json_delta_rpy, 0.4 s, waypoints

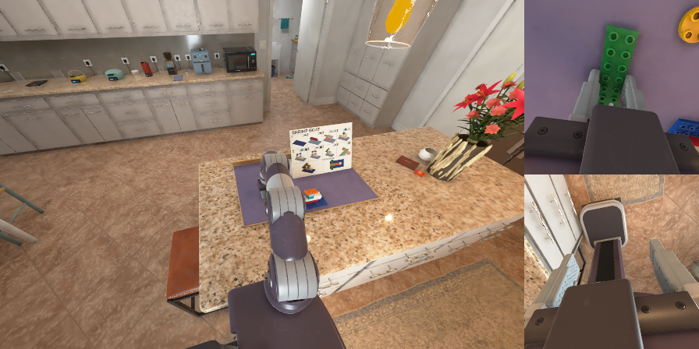R 330 -114 1220, 0 0 -100, 0 -100 0, 94. L 137 691 947, 0 0 -100, 100 5 0, 31. Base. Head 76 45. Camera -40 82 1743, 17 69 -71, 97 -24 0

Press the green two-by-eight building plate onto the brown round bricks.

{"right": {"position": {"x": -0.3, "y": -0.1, "z": 0.0}}, "left": {"position": {"x": 0.0, "y": 0.0, "z": 20.0}, "rotation": {"roll": -0.3, "pitch": 0.0, "yaw": 0.1}, "grip": 0.22}}
